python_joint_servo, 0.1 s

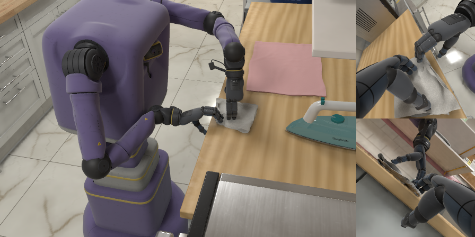R joints 17 34 -62 126 -56 -65 77, 437 -107 889, 75 7 -66, 66 7 75, 70, tips 16 -3 106, 26 83 107, 7 83 107. L joints 82 10 -81 82 76 -71 -4, 491 -38 927, -6 24 -97, -26 93 25, 75, tips 17 5 106, 26 -86 106, 7 -86 106. Torso joints 329. Camera 656 -1144 1730, -25 76 -61, 96 27 -6
right.servo_j([0.294, 0.590, -1.085, 2.203, -0.974, -1.133, 1.349])
right.gripper.move(0.070)
right.move_thumb(0.016, -0.003, 0.106)
right.move_index(0.026, 0.083, 0.107)
right.move_middle(0.007, 0.083, 0.107)
left.servo_j([1.439, 0.168, -1.417, 1.431, 1.331, -1.246, -0.071])
left.gripper.move(0.075)
left.move_thumb(0.017, 0.005, 0.106)
left.move_index(0.026, -0.086, 0.106)
left.move_middle(0.007, -0.086, 0.106)
torso.move(0.329)

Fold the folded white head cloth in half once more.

right.servo_j([0.291, 0.591, -1.085, 2.201, -0.977, -1.131, 1.353])
right.move_thumb(0.016, -0.002, 0.106)
right.move_index(0.026, 0.082, 0.107)
left.servo_j([1.439, 0.164, -1.421, 1.427, 1.330, -1.249, -0.071])
left.gripper.move(0.076)
left.move_middle(0.007, -0.086, 0.107)
